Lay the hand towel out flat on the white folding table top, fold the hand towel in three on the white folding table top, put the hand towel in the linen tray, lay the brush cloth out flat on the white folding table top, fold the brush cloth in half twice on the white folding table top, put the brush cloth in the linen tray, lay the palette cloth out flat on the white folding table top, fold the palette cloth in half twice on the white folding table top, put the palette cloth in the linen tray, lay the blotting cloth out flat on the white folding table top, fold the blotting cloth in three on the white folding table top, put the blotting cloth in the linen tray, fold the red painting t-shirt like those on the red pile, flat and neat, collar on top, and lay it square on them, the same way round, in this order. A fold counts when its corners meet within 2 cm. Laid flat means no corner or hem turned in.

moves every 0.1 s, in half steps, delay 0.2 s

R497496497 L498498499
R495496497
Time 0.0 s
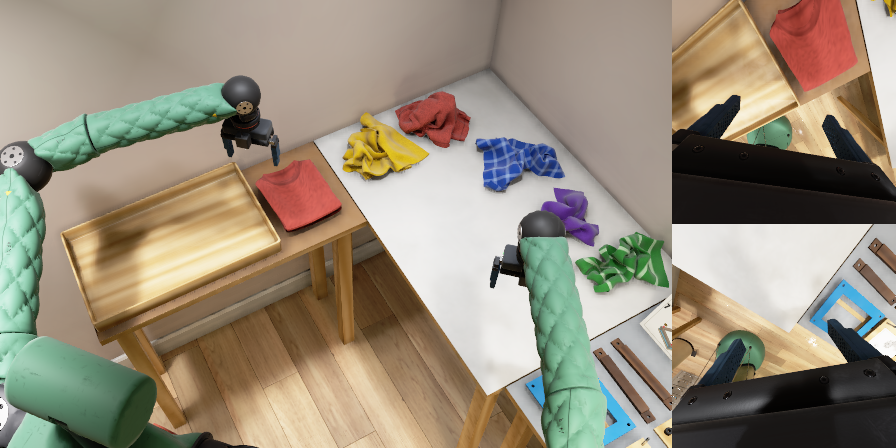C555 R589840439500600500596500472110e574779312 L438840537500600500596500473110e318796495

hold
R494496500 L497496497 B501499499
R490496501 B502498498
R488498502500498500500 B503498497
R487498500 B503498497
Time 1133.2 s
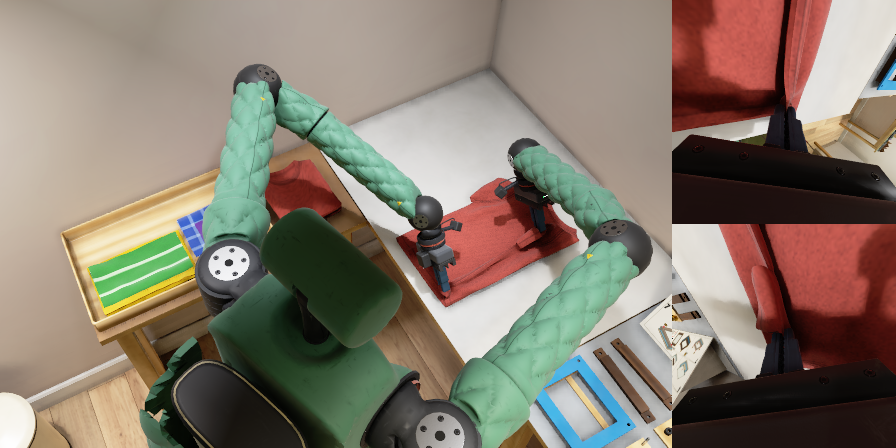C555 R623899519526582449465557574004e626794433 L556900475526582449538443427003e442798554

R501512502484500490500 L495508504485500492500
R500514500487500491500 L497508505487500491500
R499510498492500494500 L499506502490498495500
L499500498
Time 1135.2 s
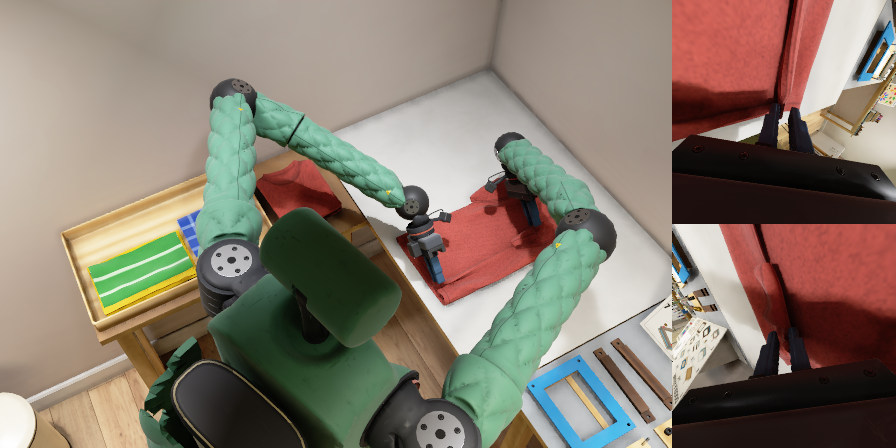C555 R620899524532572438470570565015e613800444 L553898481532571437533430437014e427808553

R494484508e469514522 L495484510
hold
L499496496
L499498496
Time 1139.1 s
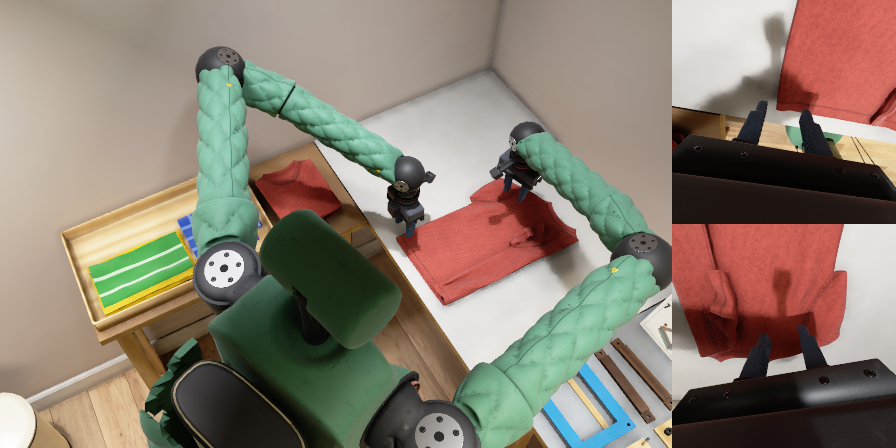C555 R608888539501600499430501571038e636792422 L533894519502600496546495412044e423783553

R534508433500472500500
R535510435500470500500e528514456
R539512436500470500500 Le509510502
R537510441500474500500e522512462
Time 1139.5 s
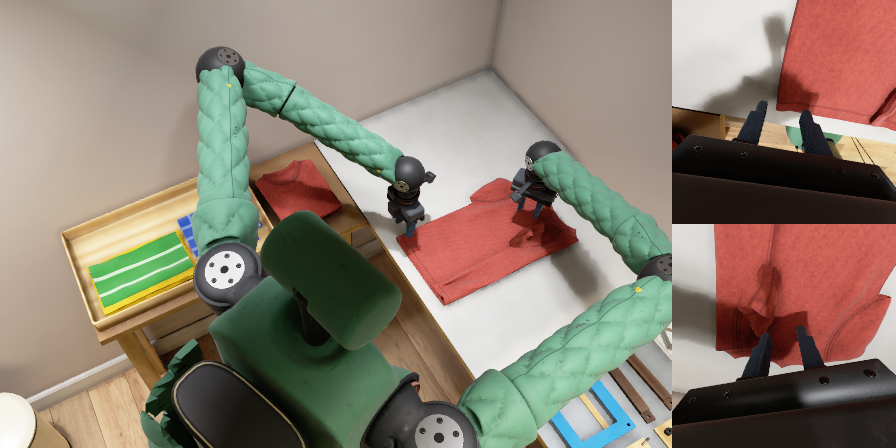C555 R616891526501600500416501555034e645792409 L533894519502600496546496412044e423783553

R524508461498484501500
R509496487500494500503
hold
hold
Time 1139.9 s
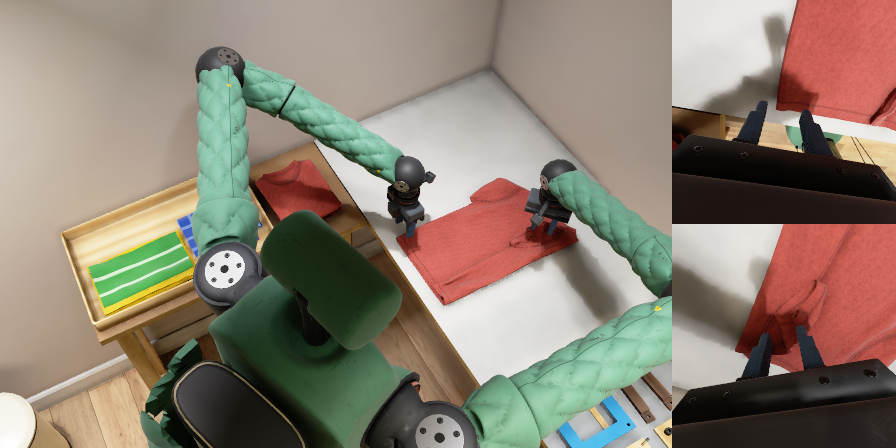C555 R623893515501600500408501539034e650792399 L533894519502600496546496412044e423783553

R499496498500500500496
hold
hold
R497512497501496504500
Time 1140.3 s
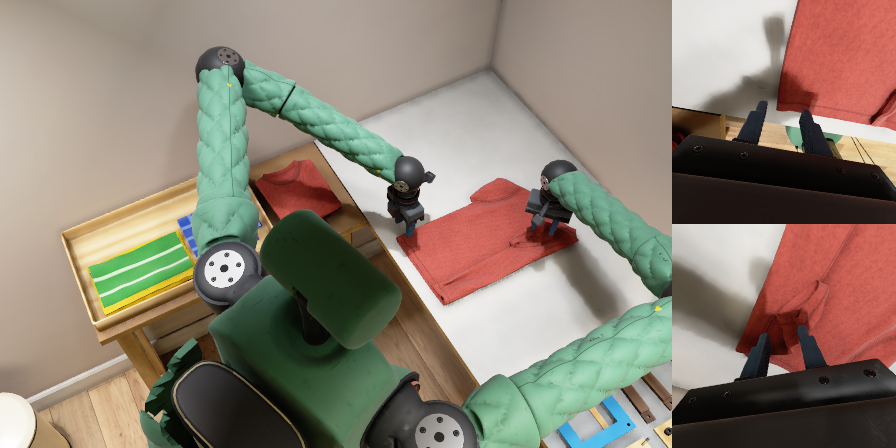C555 R623894514501600500408501538037e650792399 L533894519502600496546496412044e423783553

R494528495502490508500
R494538495503488510500
R494532495505490509500
R495518497504494505503
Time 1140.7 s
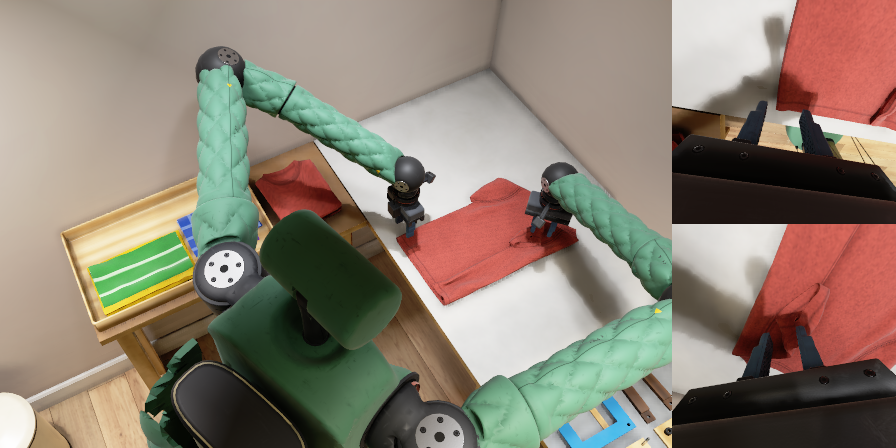C555 R622897514498600500406498535033e651795398 L533894519502600496546496412044e423783553

R497504497501498502503
R498496499500500500503e492506515
R499496498500500500495
hold
